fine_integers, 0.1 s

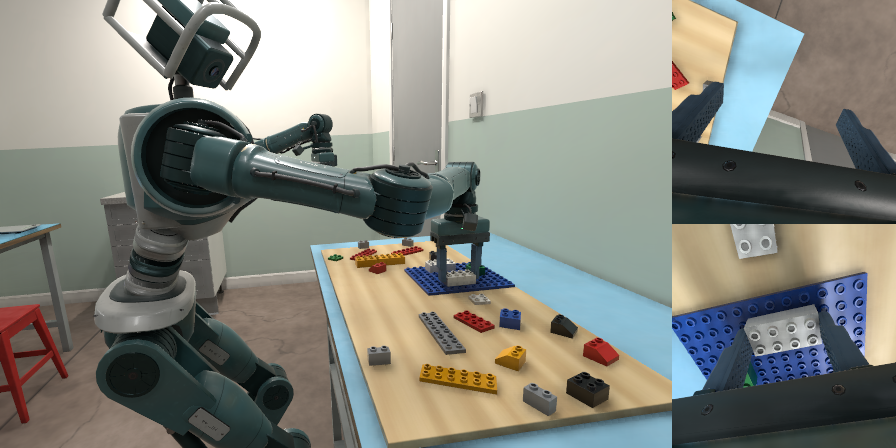R 549 -191 41, 0 0 -100, -99 16 0, 63. L 399 320 182, 0 0 -100, 0 100 0, 110. Base. Camera 79 -852 325, 28 94 -21, 95 -30 -5
54950,-19103,4112,20321,-23942,-4,6257,39870,31951,18242,-14,31413,-12,11000,0,0,0

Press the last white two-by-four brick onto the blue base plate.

54982,-19055,2610,20305,-23921,17,5284,39878,31945,18229,-15,31416,-8,11000,-7,-3,-1
